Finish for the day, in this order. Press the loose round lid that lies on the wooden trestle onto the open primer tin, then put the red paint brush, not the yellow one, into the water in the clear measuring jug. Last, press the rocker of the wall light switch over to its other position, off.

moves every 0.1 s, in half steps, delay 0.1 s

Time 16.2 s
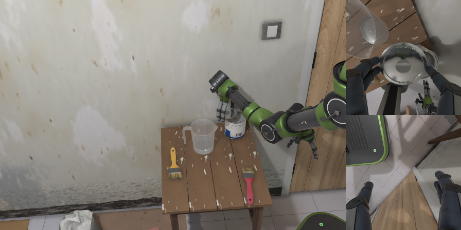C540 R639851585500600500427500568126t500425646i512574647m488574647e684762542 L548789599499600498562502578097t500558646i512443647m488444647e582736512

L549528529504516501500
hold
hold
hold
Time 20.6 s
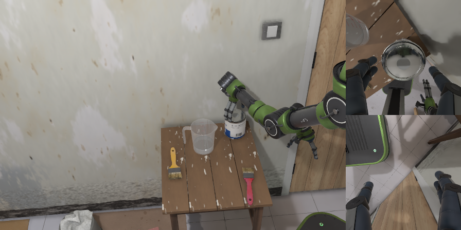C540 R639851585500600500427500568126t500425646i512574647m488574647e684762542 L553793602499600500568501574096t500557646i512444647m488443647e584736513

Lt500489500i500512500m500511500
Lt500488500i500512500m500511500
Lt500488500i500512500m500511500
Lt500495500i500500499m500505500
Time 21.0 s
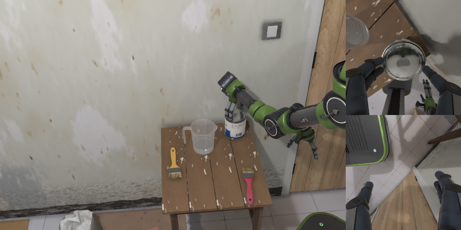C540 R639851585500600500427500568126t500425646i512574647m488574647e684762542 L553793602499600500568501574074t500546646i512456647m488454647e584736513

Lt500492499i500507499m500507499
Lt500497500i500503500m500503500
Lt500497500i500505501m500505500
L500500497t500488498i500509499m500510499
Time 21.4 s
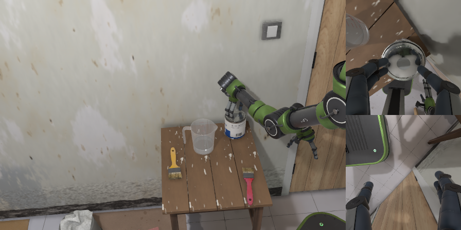C540 R639851585500600500427500568126t500425646i512574647m488574647e684762542 L553793602499600500568501574060t500538645i512462646m488461647e584736513

L500504497t500499500i500501500m500502500
L500510497t500502500
L501514498i500497501
L501512498
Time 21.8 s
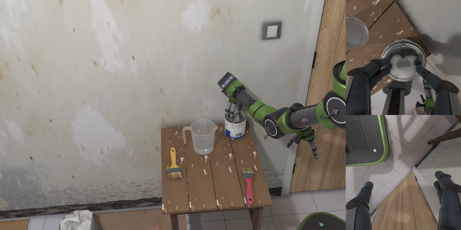C540 R639851585500600500427500568126t500425646i512574647m488574647e684762542 L553794602499600500568501574056t500537645i512463646m488464646e584736513

L501512498
L500518497
L500522497
L500524497
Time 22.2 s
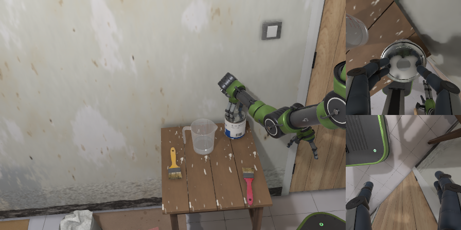C540 R639851584500600500427500568126t500425646i512574647m488574647e684762543 L553795602498600500568501574057t500537645i512463646m488463646e584735514

L500524497t500501501
hold
Lt500502501
hold
Lm500500501
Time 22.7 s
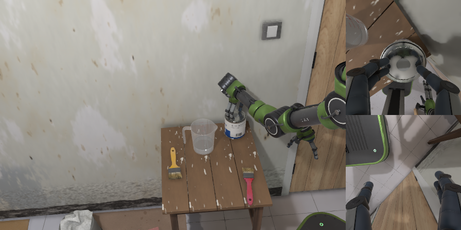C540 R639851584500600500427500568126t500425646i512574647m488574647e684762543 L553795602498600500568501574057t500537645i512463646m488463646e583735514

Lt500503501
hold
L498492499500502500500t500506501i500498501m500497501
L498476496499504502500t500507501i500497501m500496502
L496458486499514507500t500507501i500496501
L494444471500532518500t500502500i500498500m500498500
L491448455502548528500t500498499m500501499
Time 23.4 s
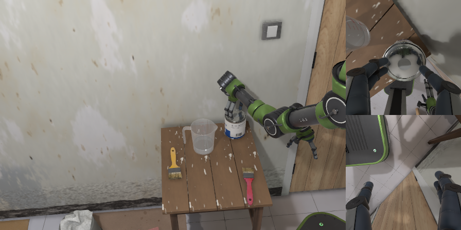C540 R638852585500600500427500568126t500425646i512574647m488574647e684762542 L552790601495600500572503569067t500543646i512460647m488459648e584736513

L488462447501558535500i500501499
L485478444498562538500
L483486443498564538500
L483490443496564539500
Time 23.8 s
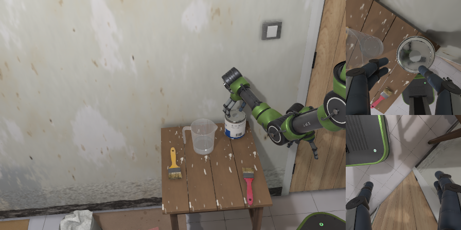C540 R639851584500600500427500568126t500425646i512574647m488574647e685762542 L549785593476597505588520543063t500541645i512461646m488461647e588742507

L486494443496564539500
L489500440496564539500
L492504440494564537500
L491510437494566537500
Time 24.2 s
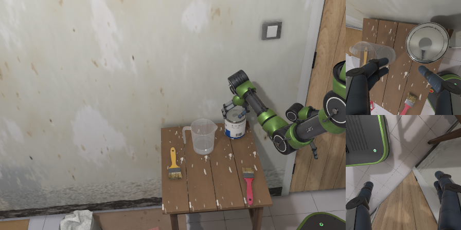C540 R639851585500600500427500568126t500425646i512574647m488574647e684762542 L547785583458589517591542505063t500541645i512461646m488461647e593748500

L491514437493566536500
L491520434491566535500
L491524434488566535500
L493526432485566535500
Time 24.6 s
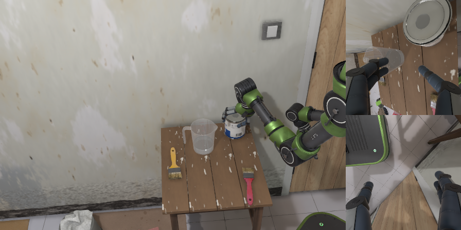C540 R639851585500600500427500568126t500425646i512574647m488574647e684762542 L545788574451582528579556476063t500541645i512461646m488461647e598755489

L494528431485566535500
L498530429484566534500
L501530429482566532500
L501530429478564531500
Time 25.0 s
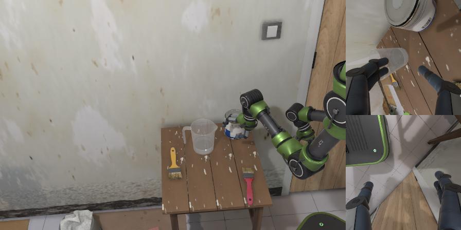C540 R639851585500600500427500568126t500425646i512574647m488574647e684762542 L544792564449576540553565446063t500541645i512461646m488461647e604759477

L502530430477564530500
L504530429475564529500
L505526427475566529500
L508524424472566529500
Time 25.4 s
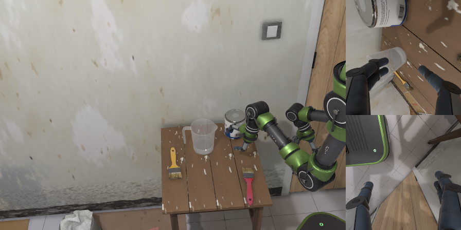C540 R639851585500600500427500568126t500425646i512574647m488574647e684762543 L545797553453574549520562424063t500541645i512461646m488461647e610762466

L509522423472564529500
L509520423469564529500
L508520424468562528500
L509520426468562528500
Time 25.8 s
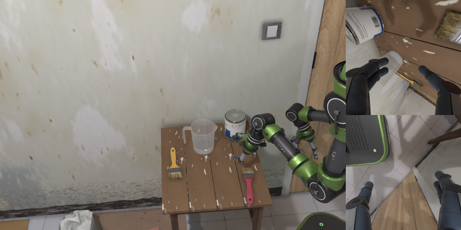C540 R639851585500600500427500568126t500425646i512574647m488574647e684762543 L546800541460575552482550415063t500541645i512461646m488461647e616763454

L508520427466562526500
L509518428466562526500
L509516426464560527500
L511516427464560527500
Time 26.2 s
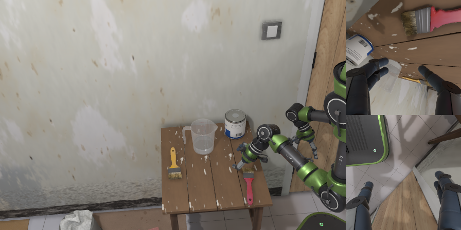C540 R639851585500600500427500568126t500425646i512574647m488574647e684762543 L547804530467579551447529420063t500541645i512461646m488461647e623762444

L511516427464560527500
L512516428464560527500
L514514430462560528500
L515512428462558528500
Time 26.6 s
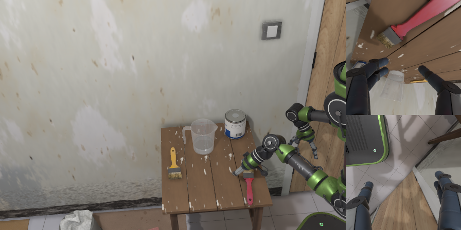C540 R639851585500600500427500568126t500425646i512574647m488574647e684762543 L549807517471585543418501442063t500541645i512461646m488461647e631759435

L515514428462558528500
L516514429462558528500
L519512432459558528500
L520510435459556528500
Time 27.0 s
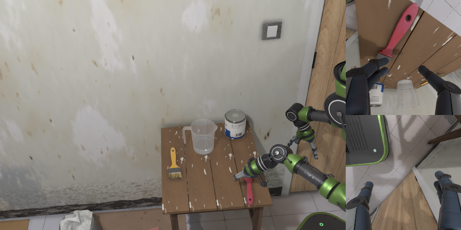C540 R639851585500600500427500568126t500425646i512574647m488574647e684762543 L552809507471589535407482469063t500541645i512461646m488461647e639755427

L520508438461554527500
L516506445466546524500
L515506455473538519500
L511504470483526514500
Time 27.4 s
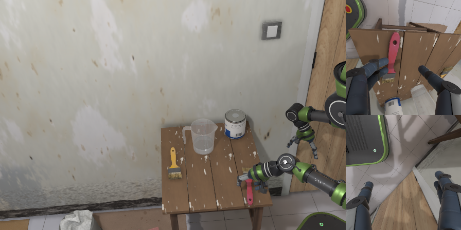C540 R639851585500600500427500568126t500425646i512574647m488574647e684762543 L554810498467591525406466500063t500541645i512461646m488461647e647751422

hold
L502500491496506505500
hold
hold
